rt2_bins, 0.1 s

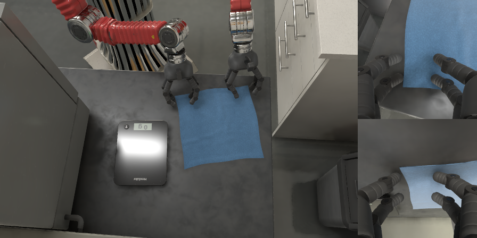R 623 -150 25, 46 -30 -83, 56 83 0, 46, tips 18 -31 147, 18 31 146, -18 31 147, -18 -31 147. L 740 28 25, 51 -30 -81, -51 -86 0, 46, tips 18 31 147, 18 -31 147, -18 -31 146, -18 30 146. Camera 990 -412 1040, -29 19 -94, 65 76 -5

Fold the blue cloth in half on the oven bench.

0 129 129 129 128 128 128 179 128 128 128 128 128 128 128 128 128 128 128 128 128 127 128 128 128 128 182 128 128 128 128 128 128 128 128 128 128 127 127
